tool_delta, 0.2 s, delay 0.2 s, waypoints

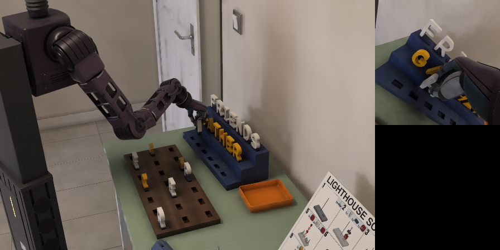R 0 936 1705, 4 100 1, 92 -5 38, 8, tips 14 29 104, 20 50 105, 6 49 105, -8 36 47, -18 35 43. Base. Camera 1063, -2 48 87, 100 4 0

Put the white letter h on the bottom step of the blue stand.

R501501540500500500492t502522491i497489495m499489494r500499501l500500500 B500500500
